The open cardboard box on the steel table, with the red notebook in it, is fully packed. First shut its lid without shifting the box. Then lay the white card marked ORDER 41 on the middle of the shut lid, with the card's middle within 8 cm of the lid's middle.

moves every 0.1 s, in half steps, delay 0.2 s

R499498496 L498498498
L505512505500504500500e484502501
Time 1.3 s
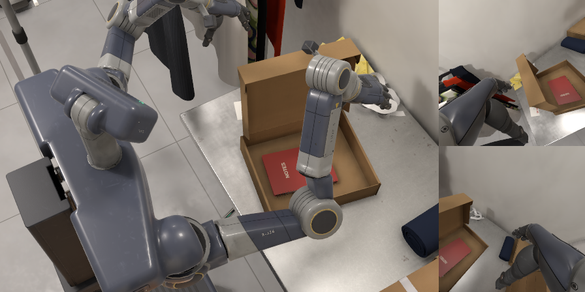C559 R571775442500600500588500548096t515488623i521606624m504606625r487607622l472604602e545784382 L499783506500600500412500452096t515512623i521394624m504394625r487393622l472396602e433789523

R498500498 L513532519500508500500e463508502
L523550532500512500500e449510501
L529562544500516500500e449514499
L534570549500518498500e466530496
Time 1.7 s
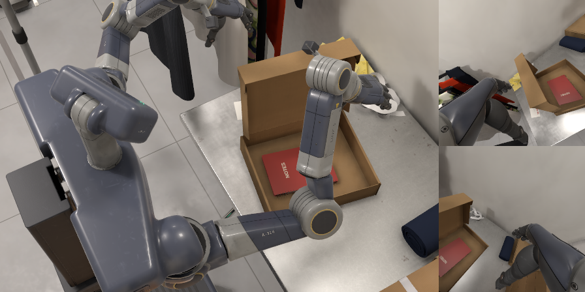C559 R571775442500600500588500548096t515488623i521606624m504606625r487607622l472604602e545784382 L502789510499600500410499457096t515512623i521394624m504394625r487393622l472396602e426790524

L536574549500518498500
L536574547500516498500
L536572547502516498500
L535564543502512498500e516546491
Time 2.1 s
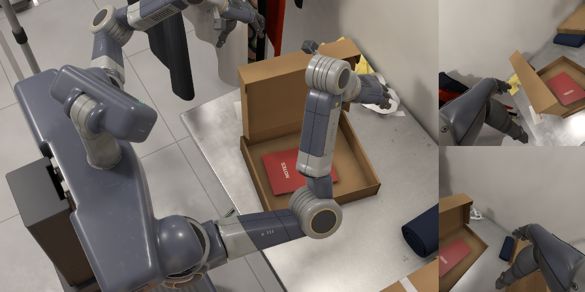C559 R571775442500600500588500548096t515488623i521606624m504606625r487607622l472604602e545784382 L510805521499600499405499469096t515512623i521394624m504394625r487393622l472396602e422798522

L528552535502508500500e520536491
L518532523500506500500
L507512509
hold
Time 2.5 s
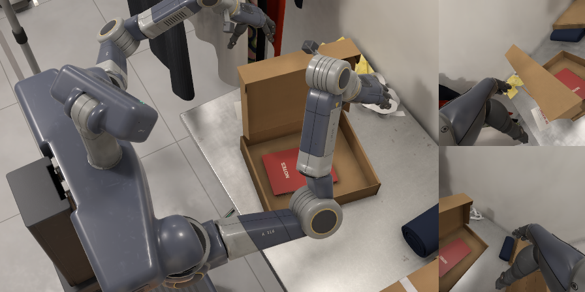C559 R572775442500600500588500548096t515488623i521606624m504606625r487607622l472604602e545784382 L517817529499600500403499477096t515512623i521394624m504394625r487393622l472396602e425805521

hold
R499498496
L501498496
L501496494
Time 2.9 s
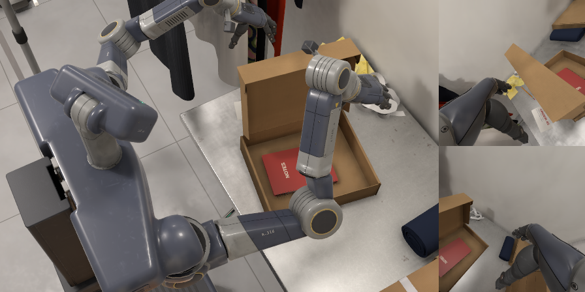C559 R571775442500600500588500548096t515488623i521606624m504606625r487607622l472604602e545784382 L517817529500600500403500477096t515512623i521394624m504394625r487393622l472396602e425806521

L499496494
hold
hold
L499504496
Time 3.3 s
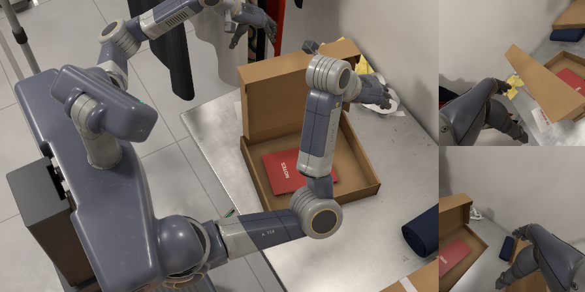C559 R572775442500600500588500548096t515488623i521606624m504606625r487607622l472604602e545784382 L517817529500600500403500477096t515512623i521394624m504394625r487393622l472396602e425806521

L503534494
L508562487502500498500
L514560468
L519540447e510522492
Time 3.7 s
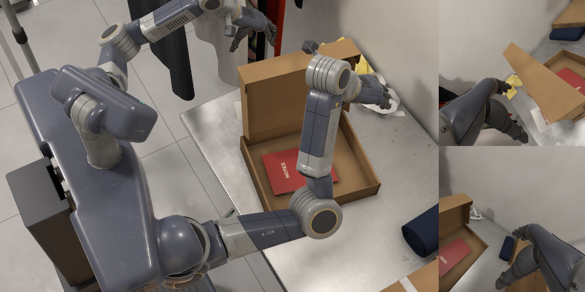C559 R571775442500600500588500548096t515488623i521606624m504606625r487607622l472604602e545784382 L518824528500600500403500477096t515512623i521394624m504394625r487393622l472396602e424811519

L522516431e521506498
L524498421e530498501
L528494411e543498499
L531498402e549496498
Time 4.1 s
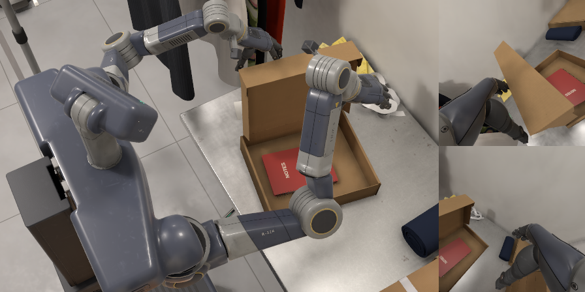C559 R571775442500600500588500548096t515488623i521606624m504606625r487607622l472604602e545784382 L522829515500600501403501477096t515512623i521394624m504394625r487393622l472396602e428813518

L533508392e558498494
L536518385e567502487
L538532385e572508480
L538542387e572514474
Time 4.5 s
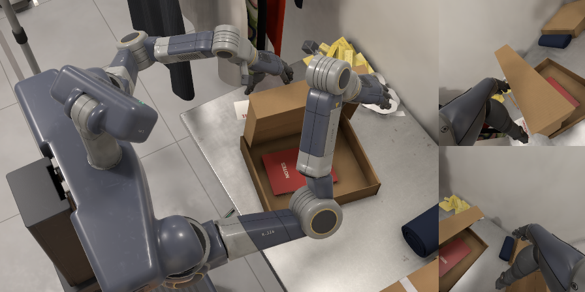C559 R571775442500600500588500548096t515488623i521606624m504606625r487607622l472604602e545784382 L530831492500600501403501477096t515512623i521394624m504394625r487393622l472396602e440813516

L537556393e567522467
L534566398500500500500e562528460
L530576408e552532458
L525582415e542534457
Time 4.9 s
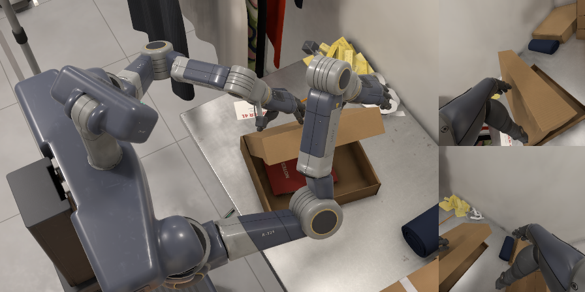C559 R572775442500600500588500548096t515488623i521606624m504606625r487607622l472604602e545784382 L537841471500600501403500477096t515512623i521394624m504394625r487393622l472396602e451816512

L521592425e530540456
L520600432e522542455
L516604446e512540457
L512600457e505536462
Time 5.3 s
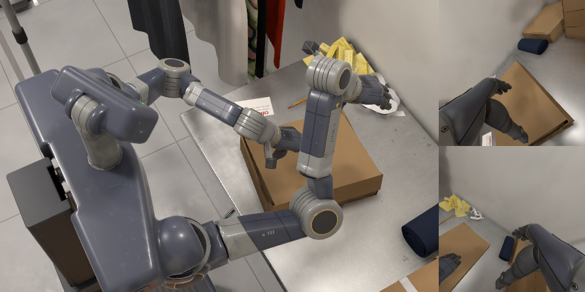C559 R572775442500600500588500548096t515488623i521606624m504606625r487607622l472604602e545784382 L543863452500600501403500477096t515512623i521394624m504394625r487393622l472396602e461826499

L507586471e499532471
L503570480e498526477
L502554490e497518483
L499542494e496512487
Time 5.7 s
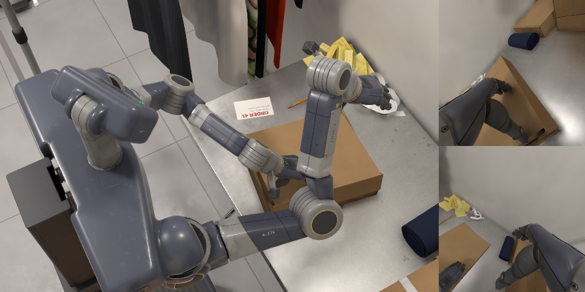C559 R572775442500600500588500548096t515488623i521606624m504606625r487607622l472604602e545784382 L545882445500600501403500477096t515512623i521394624m504394625r487393622l472396602e462833493

L499530496
L498522498
L500516500
L498510500
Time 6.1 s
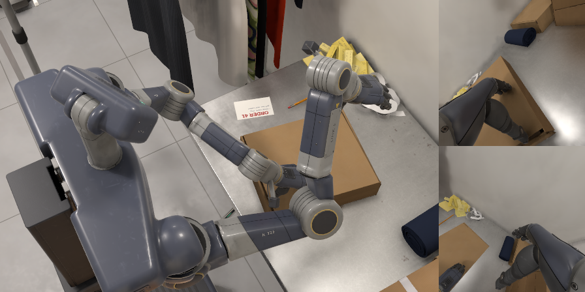C559 R572775442500600500588500548096t515488623i521606624m504606625r487607622l472604602e545784382 L545890444500600501403500477096t515512623i521394624m504393625r487393622l472396602e461835490

L498508500
L498506500
L498506500
L498506500
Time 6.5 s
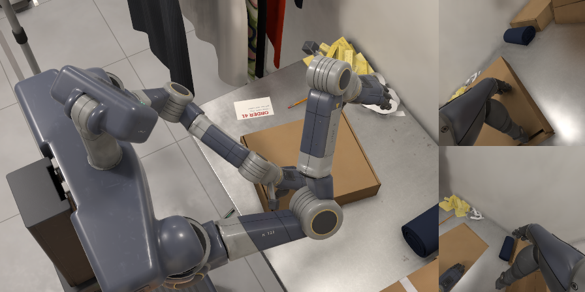C559 R572775442500600500588500548096t515488623i521606624m504606625r487607622l472604602e545784382 L545892444500600501403500477096t515512623i521394624m504393625r487393622l472396602e460836490

L498506500
L498500502
L494466509
L492428523e499476530
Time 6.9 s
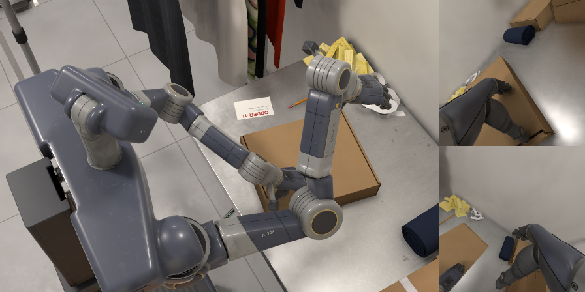C559 R571775442500600500588500548096t515488623i521606624m504606625r487607622l472604602e545784382 L545893444501600501403501477096t515512623i521394624m504393625r487393622l472396602e460836490

L485422550e484472544
L480440570e467476547
L483468550
L493488517
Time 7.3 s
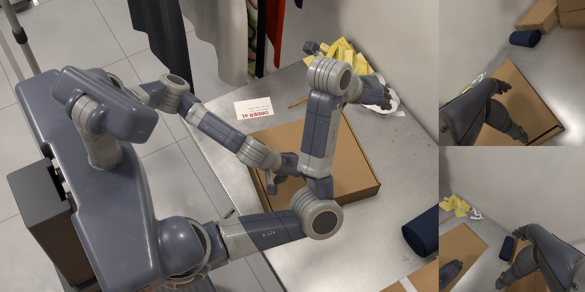C559 R572775442500600500588500548096t515488623i521606624m504606625r487607622l472604602e545784382 L544880452500600501403501477096t515512623i521394624m504394625r487393622l472396602e458833495

hold
hold
hold
hold
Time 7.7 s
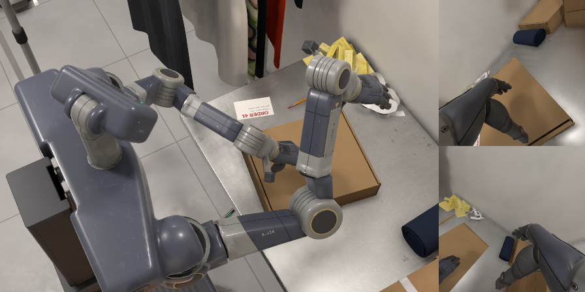C559 R572775442500600500588500548096t515488623i521606624m504606625r487607622l472604602e545784382 L542877456500600501403500477096t515512623i521394624m504394625r487393622l472396602e455831499

L496500499
L496500501
hold
hold
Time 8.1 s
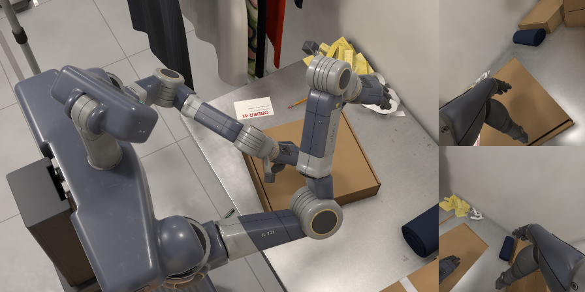C559 R572775442500600500588500548096t515488623i521606624m504606625r487607622l472604602e545784382 L542878456500600501403500477096t515512623i521394624m504394625r487393622l472396602e455831499

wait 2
L504496503
L508492510500500498500e501504496
L515486517501502496500e495512491
L520482524501502496500e494516489
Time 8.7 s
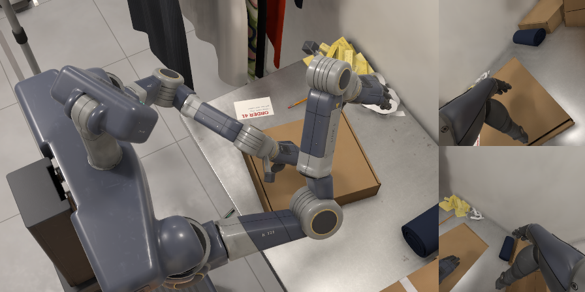C559 R572775442500600500588500548096t515488623i521606624m504606625r487607622l472604602e545784382 L543877457500600501403500477096t515512623i521394624m504394625r487393622l472396602e454831499

L522478534503502496500e494516487
L525476545503502494500e493520484
L525474555503502494500e491524480
L521478567503500494500e490526478
